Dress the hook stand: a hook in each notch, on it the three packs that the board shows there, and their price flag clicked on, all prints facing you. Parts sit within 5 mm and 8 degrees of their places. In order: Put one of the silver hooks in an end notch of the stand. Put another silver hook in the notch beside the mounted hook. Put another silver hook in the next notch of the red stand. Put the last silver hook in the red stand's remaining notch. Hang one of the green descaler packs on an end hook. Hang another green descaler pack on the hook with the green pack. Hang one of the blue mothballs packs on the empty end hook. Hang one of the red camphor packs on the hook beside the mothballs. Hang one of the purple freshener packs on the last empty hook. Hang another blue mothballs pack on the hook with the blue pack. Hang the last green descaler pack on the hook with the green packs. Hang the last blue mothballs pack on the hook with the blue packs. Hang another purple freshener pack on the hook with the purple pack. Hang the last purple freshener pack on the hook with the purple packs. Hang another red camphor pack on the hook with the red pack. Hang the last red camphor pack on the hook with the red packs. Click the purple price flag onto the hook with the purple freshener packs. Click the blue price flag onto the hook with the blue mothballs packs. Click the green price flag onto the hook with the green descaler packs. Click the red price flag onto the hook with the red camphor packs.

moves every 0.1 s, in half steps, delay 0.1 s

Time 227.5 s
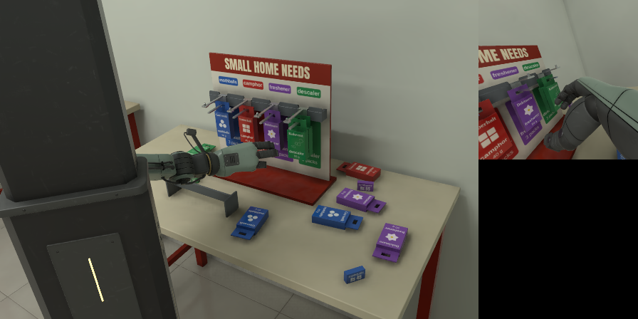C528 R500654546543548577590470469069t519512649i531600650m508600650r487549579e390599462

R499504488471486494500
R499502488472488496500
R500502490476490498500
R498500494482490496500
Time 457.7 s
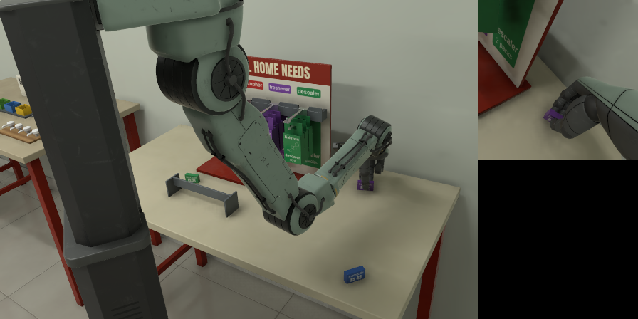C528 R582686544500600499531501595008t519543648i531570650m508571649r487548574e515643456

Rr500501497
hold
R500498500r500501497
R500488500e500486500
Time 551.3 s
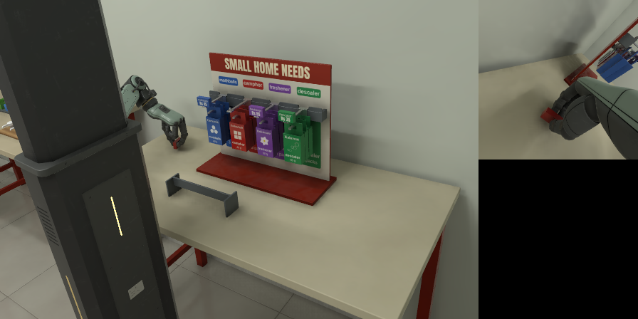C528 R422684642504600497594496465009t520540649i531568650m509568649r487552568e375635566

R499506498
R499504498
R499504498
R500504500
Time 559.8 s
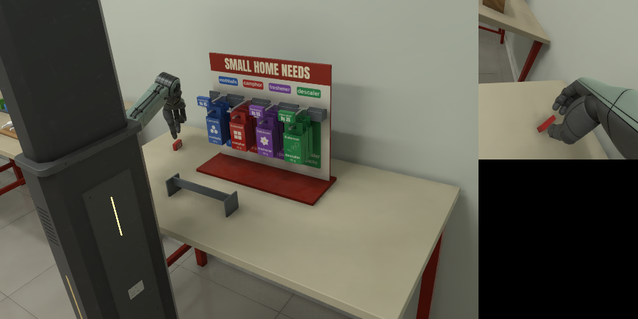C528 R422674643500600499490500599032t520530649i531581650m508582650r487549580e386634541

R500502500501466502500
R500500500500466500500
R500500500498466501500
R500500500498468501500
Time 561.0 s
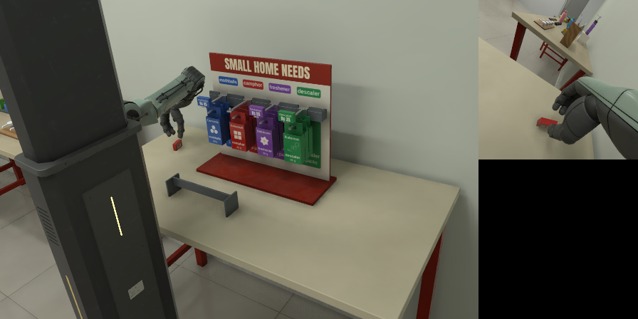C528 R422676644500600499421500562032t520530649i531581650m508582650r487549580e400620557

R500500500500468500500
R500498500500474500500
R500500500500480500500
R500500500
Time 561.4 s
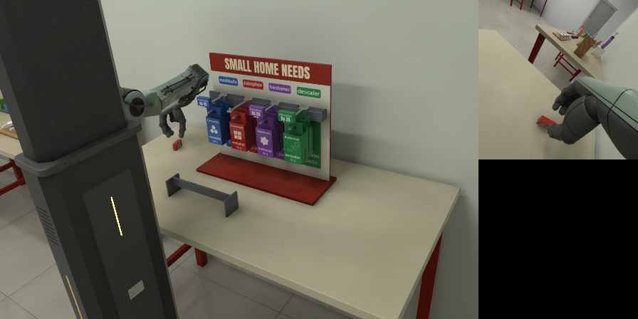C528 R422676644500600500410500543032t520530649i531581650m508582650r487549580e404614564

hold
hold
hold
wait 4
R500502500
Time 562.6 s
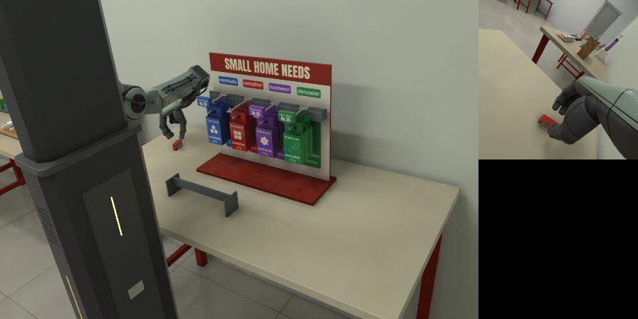C528 R422678644500600500408500540032t520530649i531581650m508582650r487549580e405612565

R500510500
R500510500500498500500
R500510500
R500510500
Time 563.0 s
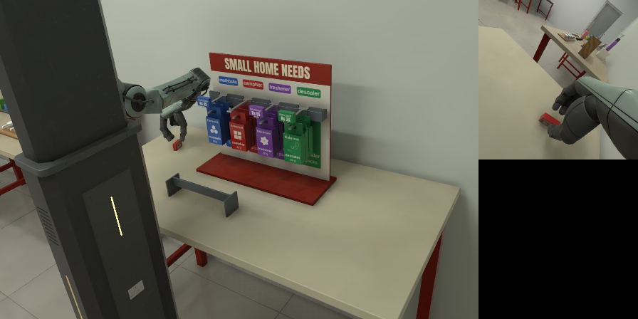C528 R422680644500600499408500539032t520530649i531581650m508582650r487549580e405611566

R499510498
R499510498
R499512498
R500510500500498500500
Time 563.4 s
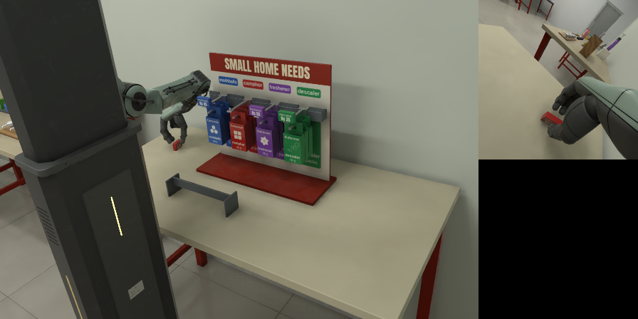C528 R422682644500600499408500539032t520530649i531581650m508582650r487549580e406610566

R500510500
R499510498
R499510498
R499508498
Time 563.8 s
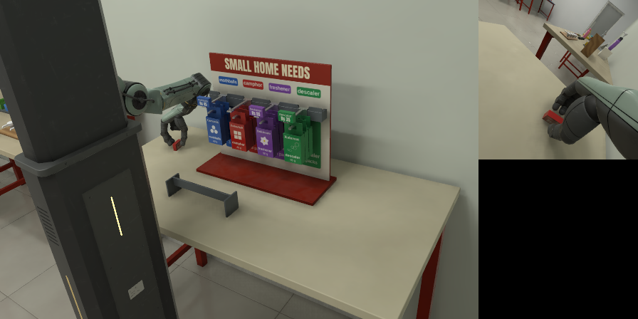C528 R422685644500600499408500538032t520530649i531581650m508582650r487549580e406610567

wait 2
Rt500501500
Rt500504500i500496500m500496500
R500500500t500506500i500495500m500495500
Rt500505500i500495500m500495500
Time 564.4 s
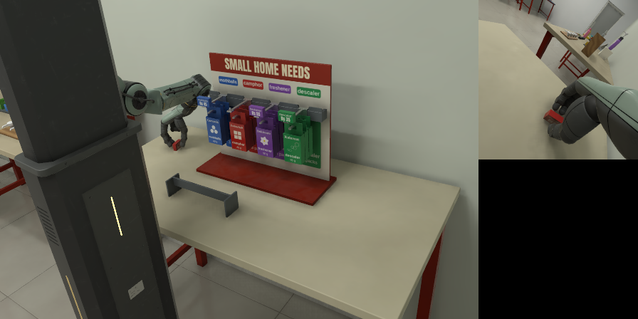C528 R422686644500600499408500538030t520532649i531581650m508581650r487549580e406609567

Rt500505500i500495500m500495500
Rt500504500i500495500m500495500
Rt500504500i500495500m500495500
Rt500505500i500495500m500495500
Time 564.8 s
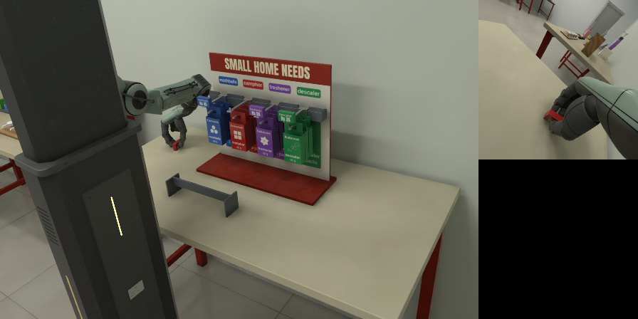C528 R422686644500600499408500538016t520538649i531574650m508574650r487549580e406609567

Rt500505500i500495500m500495500
Rt500502499i500499499m500499499
Rt501510496i499496498m499496497r500500498
Rt502519493i498492497m499493496r500500496
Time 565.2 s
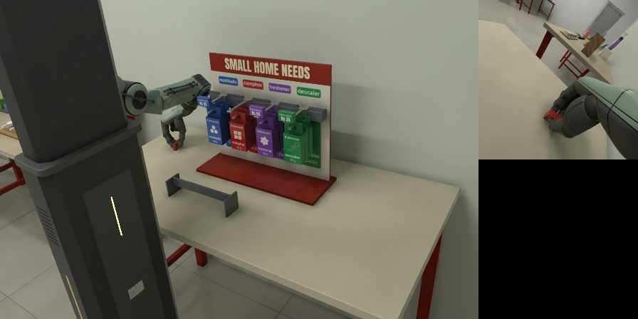C528 R422686644500600499408500538011t520540649i531570650m509570650r487549580e406609567

Rt502523492i498489496m499490496
Rr500500496
Rr500500497
Rr500500497
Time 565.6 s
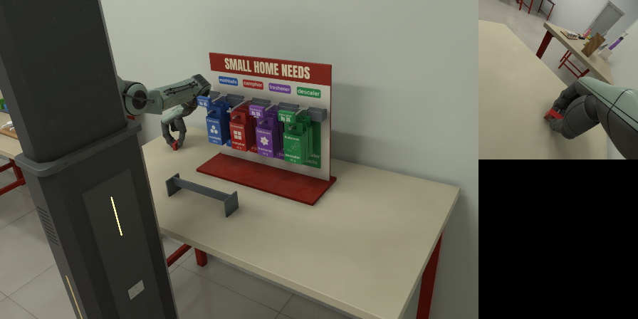C528 R422686644500600499408500538008t520543648i531570650m508570649r487549575e406609567

Rr500501497
hold
Rr500501497
hold
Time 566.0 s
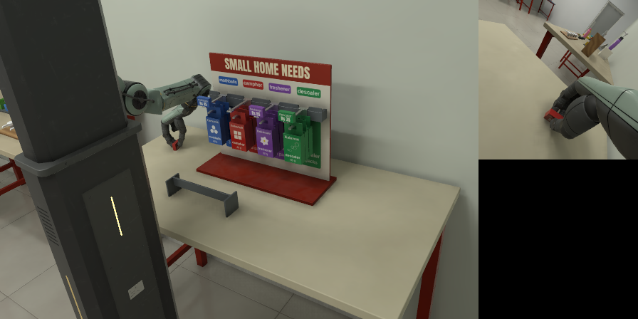C528 R422686644500600499408500538008t520543648i531570650m508570649r487549571e406609567

Rr500501497
hold
hold
R500496500
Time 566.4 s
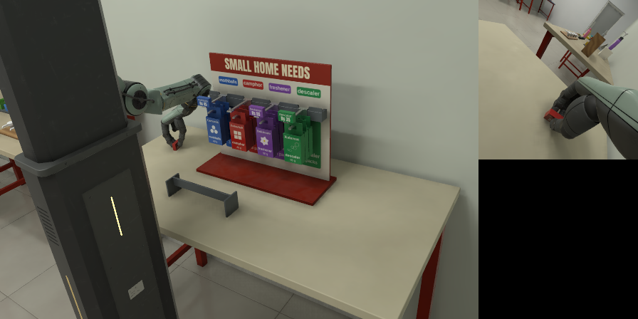C528 R422686644500600499408500538008t520543648i531570650m508570649r487551568e406609567

R500484500e500484500
R500470500e500466500
R500456500e500460500
R499450498e498464497
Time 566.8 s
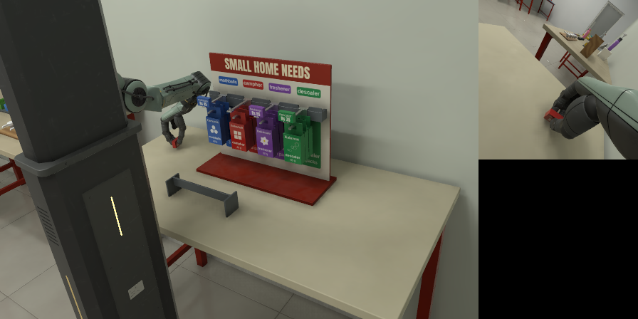C528 R422682644500600499408500538008t520543648i531570650m508570649r487551568e406606567

R499452498e499462498
R499458498e500458500
R500460500e501456502
R500460500e501458502
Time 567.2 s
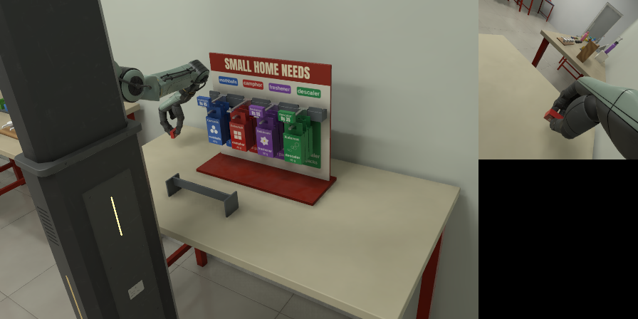C528 R422671644500600499408500538008t520543648i531570650m508570649r487551568e406597567

R500458500e500460500
R500462500e500460500
R500472500e502458503
R500486500e502468503
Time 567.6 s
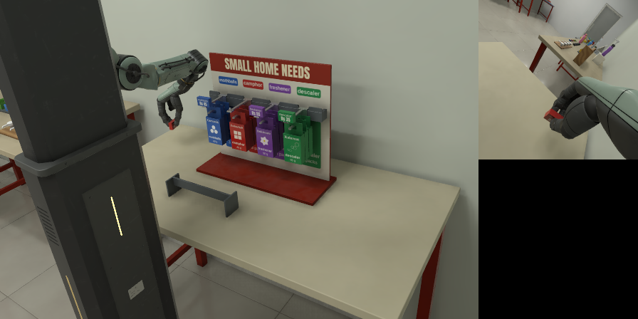C528 R422663644500600499408500538008t520543648i531570650m508570649r487551568e406588567

hold
hold
hold
hold
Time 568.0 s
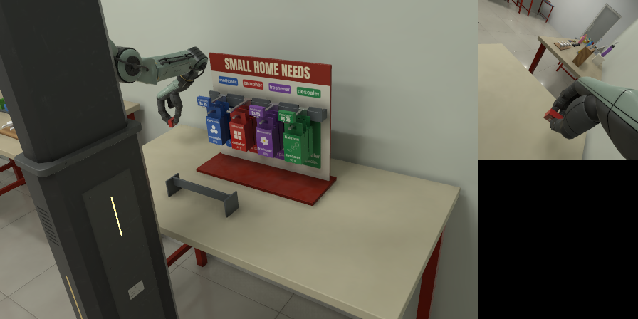C528 R422661644500600499408500538008t520543648i531570650m508570649r487551568e406584567

R498490494500506500500
R494480489500514500500
R490474483500520500500
R489472478500524500500
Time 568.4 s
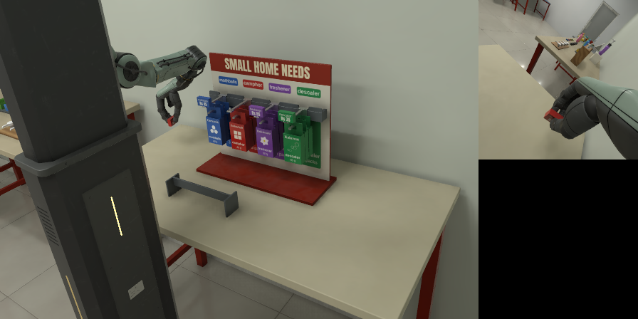C528 R421659643500600499410500543008t520543648i531570650m508570649r487551568e404588564

R489468476500528500500
R488464474500530500500
R487464472500532500500
R488466471498532501500
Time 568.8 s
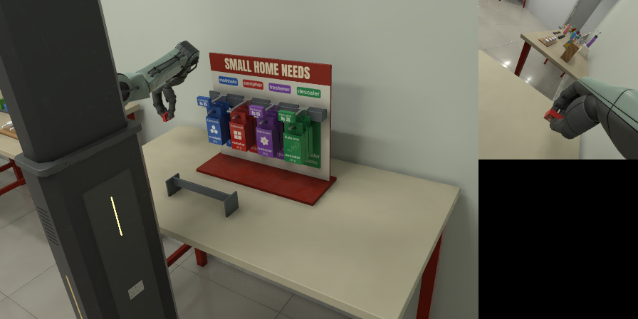C528 R419651638500600500420500560008t520543648i531570650m508570649r487551568e398599553

R491466472498532501500
R494464475500532500500
R498464474500532500500
R503462470498532501500
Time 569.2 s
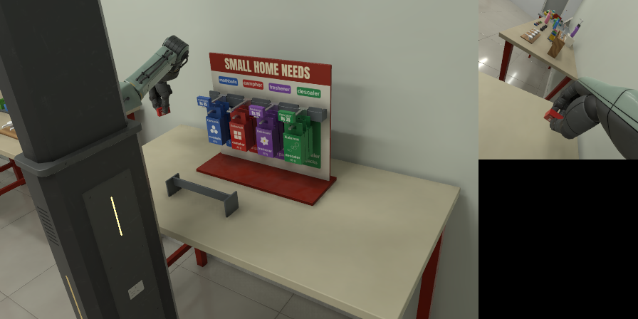C528 R417643632500600500438500578008t520543648i531570650m508570649r487551568e392606543

R509460466498532501500t501520493i497488496m499490495r500501499
R515460464500530500500
R520462463500530500500
R520462463498532501500
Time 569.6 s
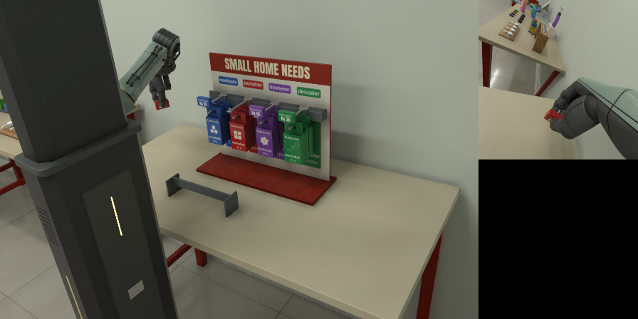C528 R419634623500600500462500592008t519542648i530570650m507570649r487552567e387611534

R522462463497532500500
R522462463499530498500
R521462464500530500500
R522460466498532501500
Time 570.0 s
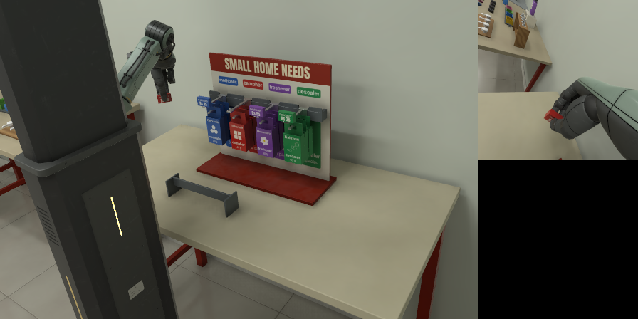C528 R423626616500600500482500598008t519542648i530570650m507570649r487552567e386612530

R523458468498532501500
R522462466499530498500
R524466465499530498500
R524468465498530501500
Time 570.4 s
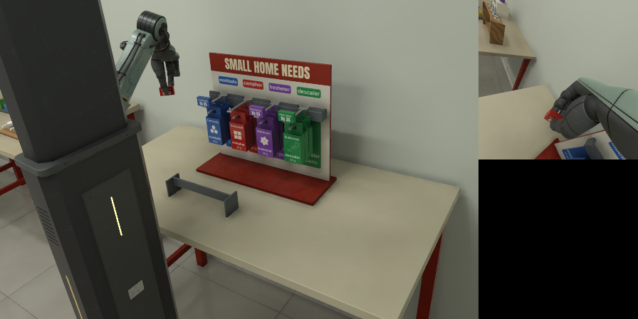C528 R428617608499600500507500600008t519542648i530570650m507570649r487552567e386613527

R532474463498530501500
R544478462499528498500
R551480462499526498500
R557480460498528501500
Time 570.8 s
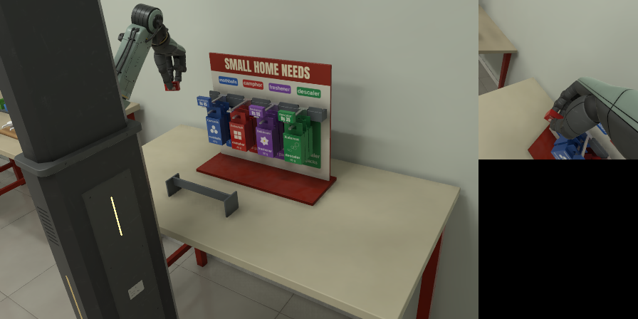C528 R436611600499600501530500596008t519542648i530570650m507570649r487552567e387613526

R562482459497528500500
R562484459499526498500
R554488465499522498500
R541490474499516498500
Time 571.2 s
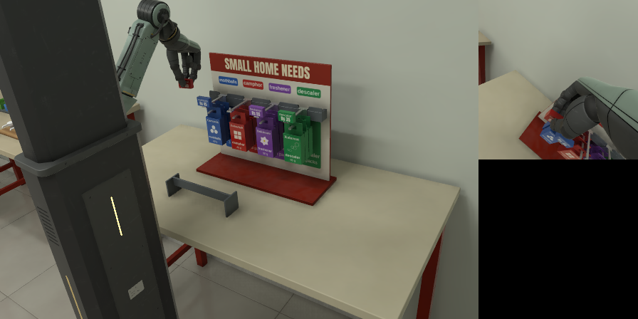C528 R449607591499600500549500587008t519542648i530570650m507570649r487552567e392612525

R524492485499510498500
R511496494
hold
R498500501500500500500
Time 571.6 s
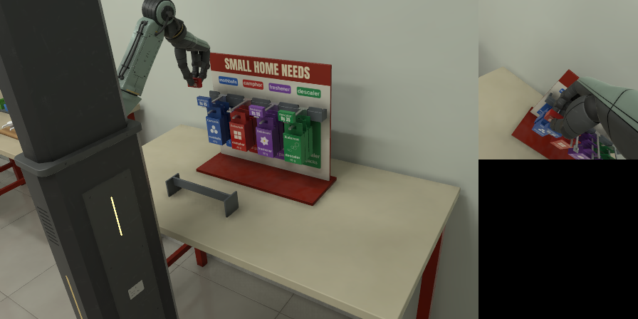C528 R455606587499600500556500583008t519542648i530570650m507570649r487552567e395611525

hold
hold
hold
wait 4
B496500500
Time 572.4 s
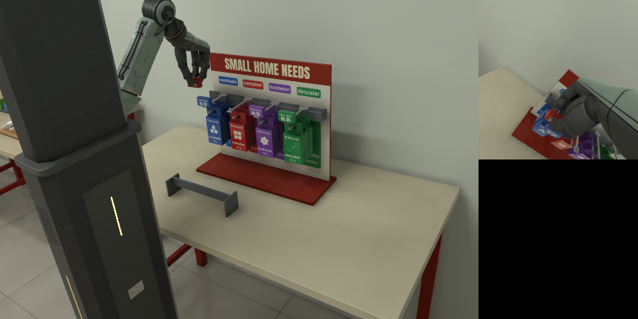C528 R455606587499600500556500583008t519542648i530570650m507570649r487552567e394611525

B486500500
B472500500
B461500500
B455500501
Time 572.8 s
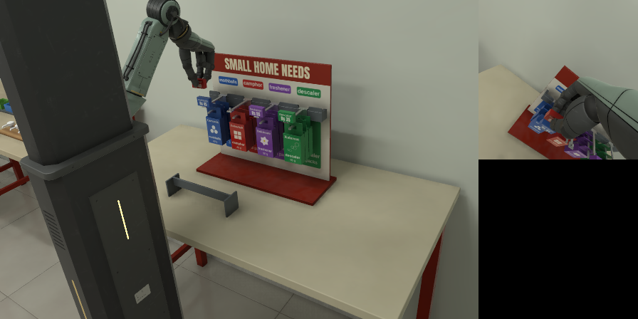C528 R461606582500600500556500583008t519542648i530570650m507570649r487552567e399611521

B454500501
B458500500
B468500500
B481500500
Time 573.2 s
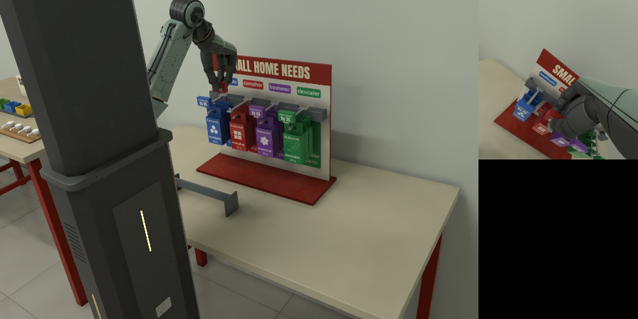C528 R477606569499600500556500583008t519542648i530570650m507570649r487552567e415611509

hold
hold
hold
hold
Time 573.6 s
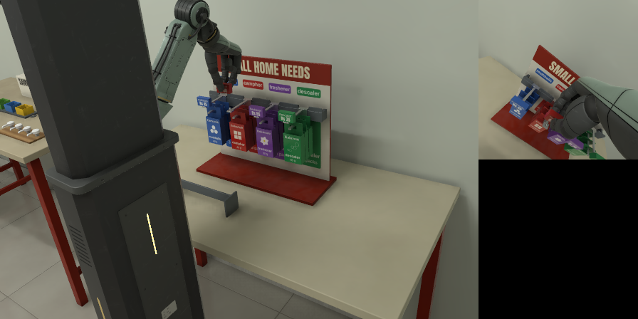C528 R479606568499600500556500583008t519542648i530570650m507570649r487552567e419611506

hold
hold
hold
hold
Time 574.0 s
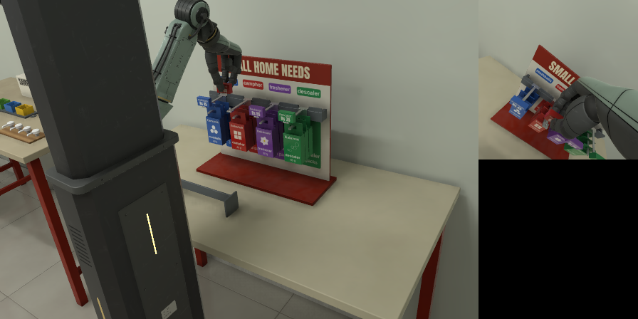C528 R479606568499600500556500583008t519542648i530570650m507570649r487552567e418611506

Rt500520493i499488495m500491496
hold
hold
R502502499
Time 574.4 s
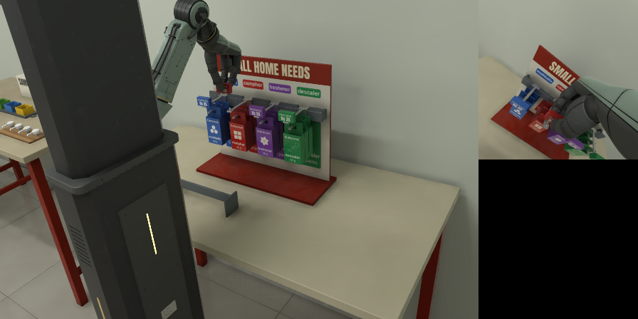C528 R479606568499600500556500583008t518542648i531569649m508570649r487552567e418611506

R503508500
R504514499
R508520497
R510524497
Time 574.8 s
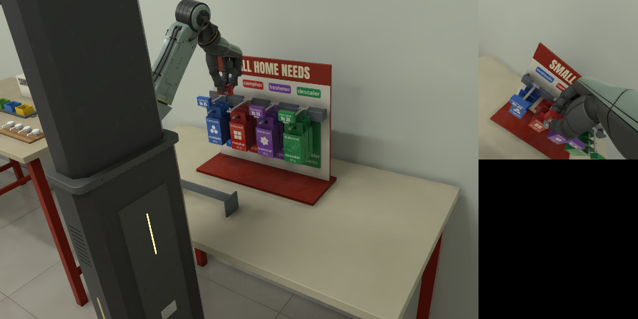C528 R480608568499600500556500583008t518542648i531569649m508570649r487552567e418611505

R509522498t502520493i498490496
R506518501500502500500
R504514502
hold
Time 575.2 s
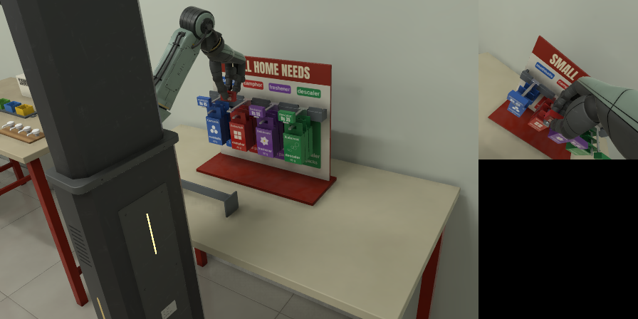C528 R481612567499600500557501582008t518542648i531569649m508570649r487552567e416612504

R502500499502500499500
hold
hold
hold
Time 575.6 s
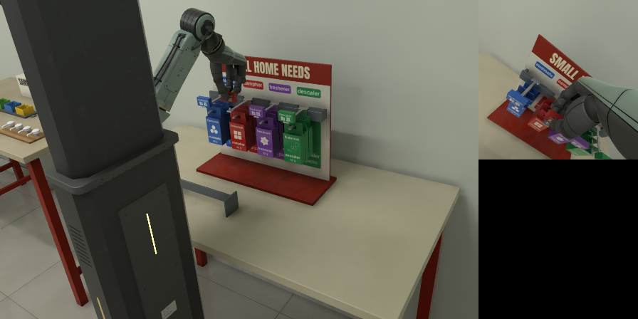C528 R482613567499600501557500582008t518542648i531569649m508570649r487552567e416612503

Rt503521493
hold
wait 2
R498508501500506500500
R500516503500510500500
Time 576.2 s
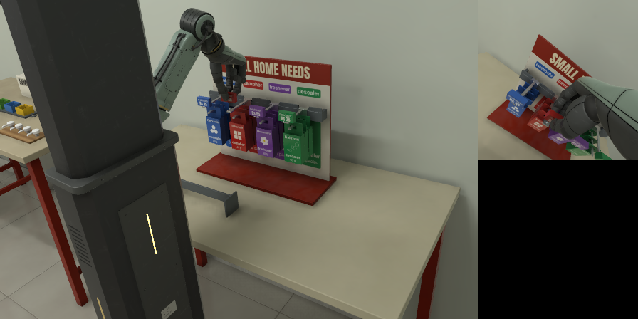C528 R482613567499600501557500582008t519542648i531569649m508570649r487552567e416612503

R500520503500510500500
R501520502500508500500
R500514500
hold
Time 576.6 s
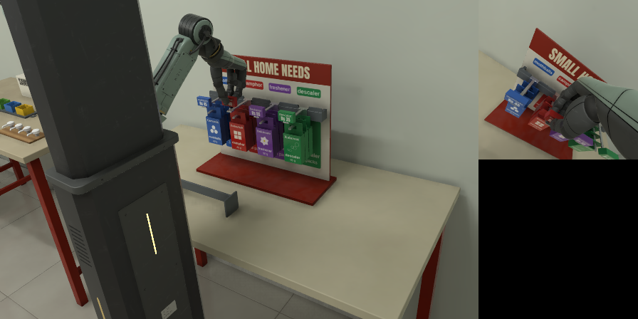C528 R482617568499600501563500578008t519542648i531569649m508570649r487552567e413613502

hold
hold
R500500500
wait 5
R498502501t504521493i498489496
hold
R500504503
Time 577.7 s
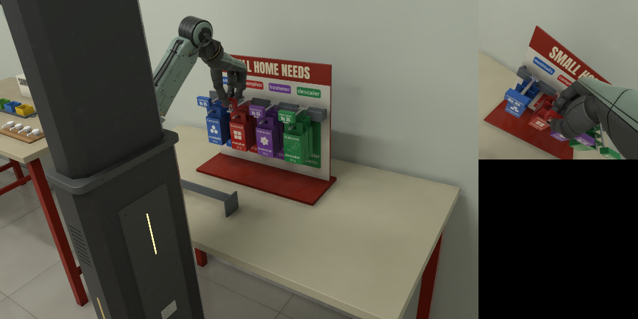C528 R482618568499600501563500578008t519542648i531569649m508570649r487552567e412613502

hold
R500504500
R500504500
R500504500
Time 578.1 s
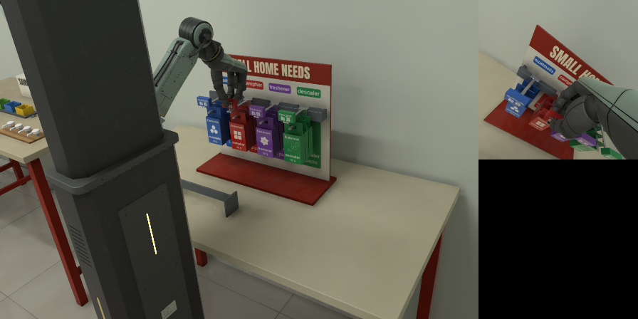C528 R482619568499600501563500578008t519542648i531569649m508570649r487552567e412614502

R502506499
R500506500
R498504501
R497504500
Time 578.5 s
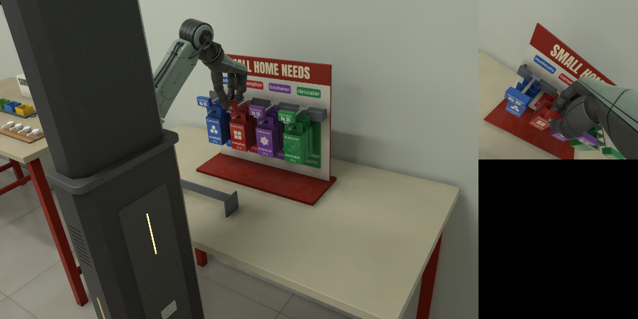C528 R482620568499600500563500578008t519542648i531569649m508570649r487552567e411614501

hold
R500504500
hold
R500504500
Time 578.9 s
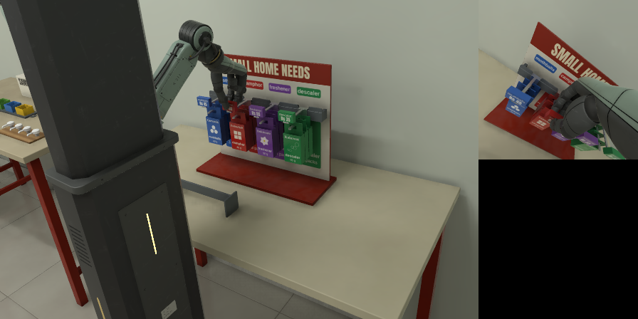C528 R482620568499600501563500578008t519542648i531569649m508570649r487552567e411614501

R500504500
hold
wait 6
R501500502
R501496502
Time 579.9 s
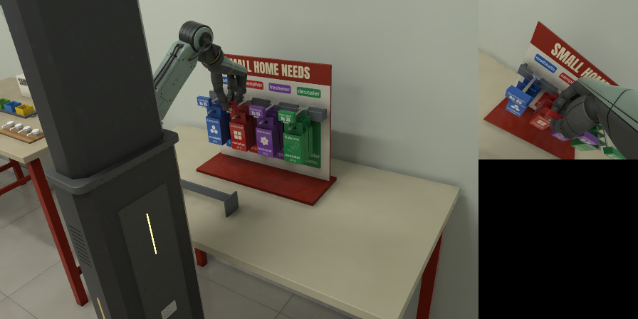C528 R482621568499600501563500578008t519542648i531569649m508570649r487552567e410614501

R501494502
R500494500
hold
hold
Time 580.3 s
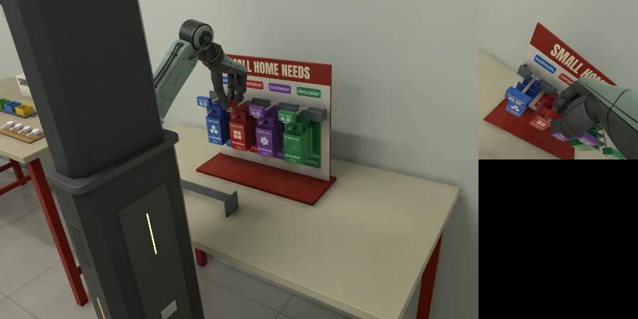C528 R482620568499600501563500578008t519542649i531569649m508570649r487552567e411614501

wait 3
R500500500t502511497i499494498m500495498
R499502498t500501500i500499500m500499500
Rt500499500i500501500m500501500
hold
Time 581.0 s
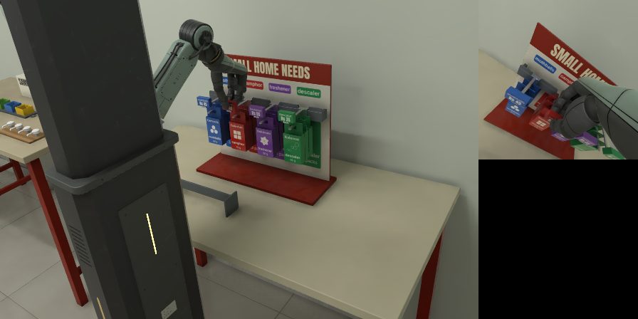C528 R482620568499600501563500578010t519541649i531569650m508571650r487552567e411614501

Rt500500499i500501499m500501499
Rt500500499i500501500m500501500
Rt500495500i500505500m500505500r500500501
Rt500491500i500509500m500508500r500498506
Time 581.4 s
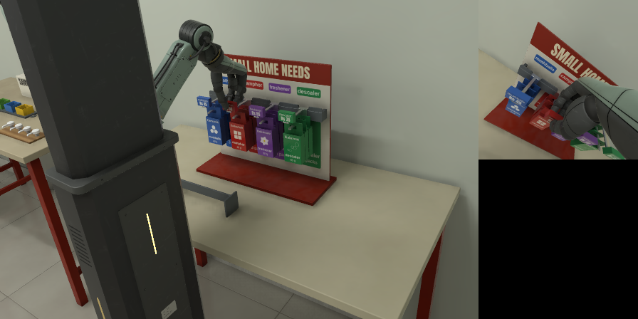C528 R482620568499600501563500578013t519540648i531571649m508572649r487552567e411614501

Ri500509500m500508500r500496508
Rr500497508
Rr500499506
Rr500501504
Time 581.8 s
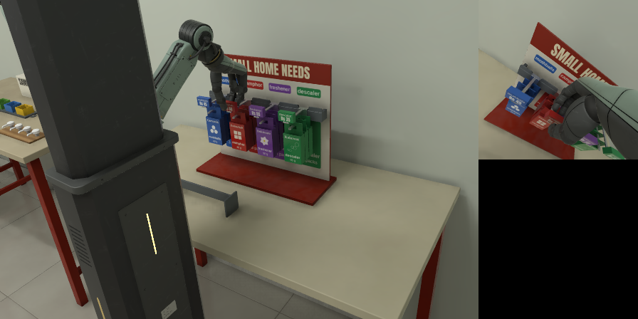C528 R482620568499600501563500578031t519531648i531581650m508581649r487548575e411614501

hold
Rr500500502
R500494500t500496500i500504500m500504500
R500482500t500492500i500508500m500508500
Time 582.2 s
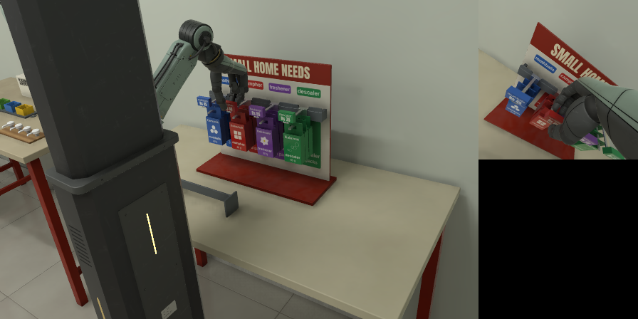C528 R482620568499600501563500578032t519531648i531581650m508582649r487549579e411614501

R500466500t500490500i500510500m500510500
R500452500t500489500i500510500m500511500
R497452492t500489500i500510500m500510500
R488466481502498499500t500489500i500511500m500510500
